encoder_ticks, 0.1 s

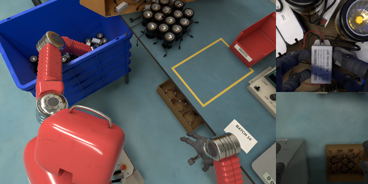R joints 100 42 -58 116 92 -115 -18, 516 -190 484, -1 0 -100, 0 100 0, 126, tips 18 -74 147, 18 74 147, -18 74 147, -18 -74 147. L joints 85 72 -118 75 -92 24 -61, 468 616 55, 20 7 -98, 34 -94 0, 33, tips 18 24 146, 18 -25 146, -18 -25 146, -18 24 146. Torso joints 122. Camera 258 -73 1285, 23 28 -93, 83 -56 4
3182,2527,1392,3367,3095,735,1840,126,18,-74,147,18,74,147,-18,74,147,-18,-74,147,3012,2871,703,2898,998,2322,1353,33,18,24,146,18,-25,146,-18,-25,146,-18,24,146,122

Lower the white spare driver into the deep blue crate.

3182,2527,1392,3367,3095,735,1840,126,18,-74,147,18,74,147,-18,74,147,-18,-74,147,3012,2871,703,2898,998,2322,1354,44,18,29,146,18,-30,147,-18,-30,147,-18,29,146,122
